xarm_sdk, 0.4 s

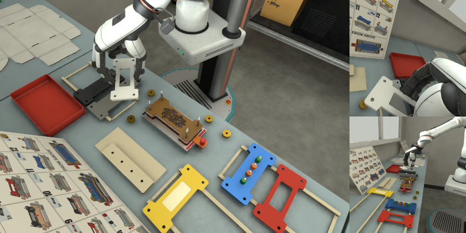R 513 293 123, 2 1 -100, 91 -42 2, 49, tips 21 30 176, 34 100 178, 9 100 178, -15 61 79, -31 59 72. Base. Camera 632 753 561, -32 -48 -82, -85 53 2
arm.set_servo_cartesian([513.3, 293.1, 123.1, 179.0, -0.9, 65.4])
arm.set_gripper_position(308)
arm.move_thumb(21.4, 29.7, 176.5)
arm.move_index(33.6, 100.3, 178.1)
arm.move_middle(8.6, 100.4, 177.8)
arm.move_ring(-14.6, 61.2, 79.4)
arm.move_little(-31.2, 59.2, 71.8)
base.move(0.0, 0.0, 0.0)

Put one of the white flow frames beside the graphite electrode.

arm.set_servo_cartesian([564.0, 187.9, 87.8, 178.4, -0.4, 37.5])
arm.set_gripper_position(215)
arm.move_thumb(22.3, 40.4, 174.8)
arm.move_index(32.9, 93.9, 176.9)
arm.move_middle(9.0, 95.0, 176.2)
arm.move_ring(-15.0, 61.6, 79.1)
arm.move_little(-30.6, 59.1, 71.7)
base.move(0.1, 0.0, 0.0)
